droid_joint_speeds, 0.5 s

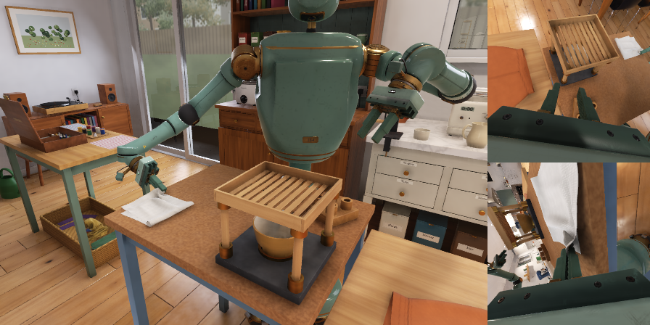R joints -18 45 34 53 149 -113 12, 243 -549 872, 53 70 -47, -28 -38 -88, 2. L joints 76 32 -64 97 105 -81 16, 530 40 1146, 25 -59 -77, -92 -39 0, 34. Torso joints 415. Base. Camera 1183 -274 1334, -93 2 -36, 2 100 -1

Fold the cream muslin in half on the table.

[0.01, 0.00, 0.00, -0.02, 0.02, -0.02, 0.00, 0.88, 0.00, 0.00, 0.00, 0.00, 0.00, 0.00, 0.00, 0.69, 0.000, 0.000, 0.000, 0.000]
